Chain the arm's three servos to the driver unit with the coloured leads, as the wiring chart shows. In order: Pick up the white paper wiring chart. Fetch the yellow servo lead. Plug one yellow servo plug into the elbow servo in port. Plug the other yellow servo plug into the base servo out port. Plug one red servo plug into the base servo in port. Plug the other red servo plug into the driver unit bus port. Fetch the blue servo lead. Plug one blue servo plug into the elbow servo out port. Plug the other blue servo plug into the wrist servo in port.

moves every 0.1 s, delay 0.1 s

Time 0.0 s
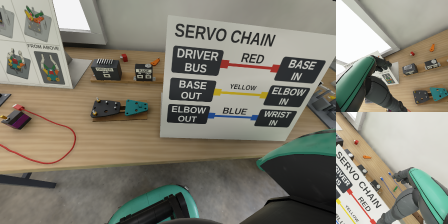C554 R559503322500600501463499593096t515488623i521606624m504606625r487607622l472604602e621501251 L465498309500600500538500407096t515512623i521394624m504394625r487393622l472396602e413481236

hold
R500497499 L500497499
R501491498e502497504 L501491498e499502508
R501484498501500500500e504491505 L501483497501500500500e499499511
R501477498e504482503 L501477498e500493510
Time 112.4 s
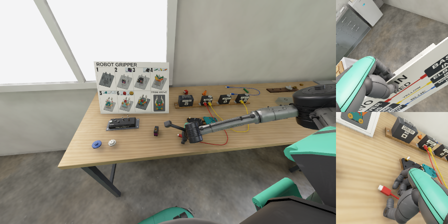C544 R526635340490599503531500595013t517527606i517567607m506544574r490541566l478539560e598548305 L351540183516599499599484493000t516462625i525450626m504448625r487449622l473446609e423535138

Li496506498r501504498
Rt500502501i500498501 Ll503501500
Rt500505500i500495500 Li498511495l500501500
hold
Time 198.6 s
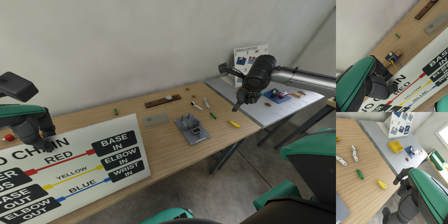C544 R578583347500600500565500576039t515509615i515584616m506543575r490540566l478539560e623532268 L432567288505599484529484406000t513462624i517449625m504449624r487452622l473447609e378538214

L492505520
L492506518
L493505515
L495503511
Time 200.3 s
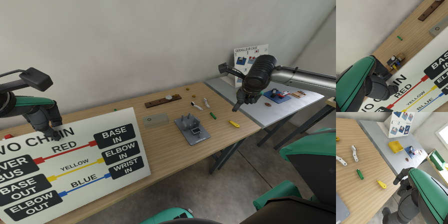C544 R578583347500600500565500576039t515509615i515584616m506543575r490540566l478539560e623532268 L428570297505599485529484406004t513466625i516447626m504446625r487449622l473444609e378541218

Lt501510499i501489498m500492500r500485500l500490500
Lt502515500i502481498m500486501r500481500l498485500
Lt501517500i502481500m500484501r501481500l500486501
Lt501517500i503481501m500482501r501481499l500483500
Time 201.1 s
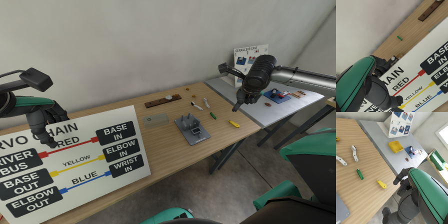C544 R578583347500600500565500576039t515509615i515584616m506543575r490540566l478539560e623532268 L428570297505599485529484406060t515491624i521416626m504416626r488415621l472413609e379541218

hold
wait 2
L499485502
L499470503
L503460496500499500500
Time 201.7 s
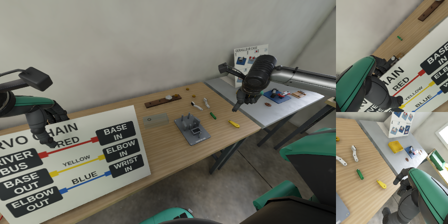C544 R578583347500600500565500576039t515509615i515584616m506543575r490540566l478539560e623532268 L428567297505599485529484406060t515491624i521416626m504416626r488415621l472413609e379539219

L508460483
L514467469e499485495
L517477458499500500500e498487488
L518483452e497488482
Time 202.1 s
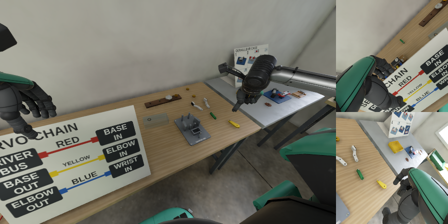C544 R578583347500600500565500576039t515509615i515584616m506543575r490540566l478539560e623532268 L432552289505599485530485406060t515491624i521416626m504416626r488415621l472413609e378533218

L514485453
L495489464
L473495477
L456501492
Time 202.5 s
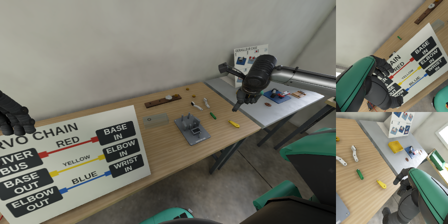C544 R578583347500600500565500576039t515509615i515584616m506543575r490540566l478539560e623532268 L433547272505599485530485406060t515491624i521416626m504416626r488415621l472413609e377531205

L449504502
L447505508
L449505509
L458504507
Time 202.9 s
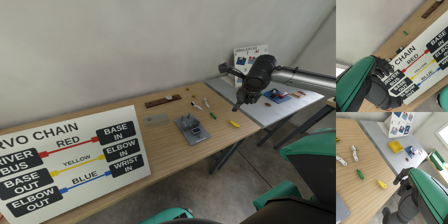C544 R578583347500600500565500576039t515509615i515584616m506543575r490540566l478539560e623532268 L413548273506599484529483406060t515491624i521416626m504416626r488415621l472413609e379533189

L469503505
L483502502
hold
L500500500
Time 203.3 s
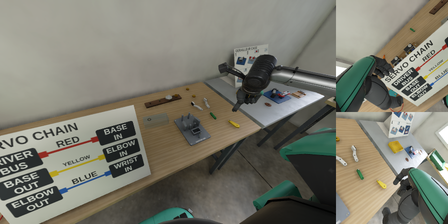C544 R578583347500600500565500576039t515509615i515584616m506543575r490540566l478539560e623532268 L402550274506599484529483406060t515491624i521416626m504416626r488415621l472413609e380533186

hold
hold
hold
hold
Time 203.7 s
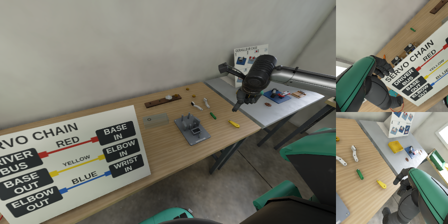C544 R578583347500600500565500576039t515509615i515584616m506543575r490540566l478539560e623532268 L402550274505599484529483406060t515491624i521416626m504416626r488415621l472413609e380533186

hold
hold
hold
hold
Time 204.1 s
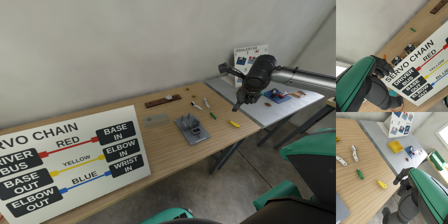C544 R578583347500600500565500576039t515509615i515584616m506543575r490540566l478539560e623532268 L402550274505599484529484406060t515491624i521416626m504416626r488415621l472413609e380533186

hold
hold
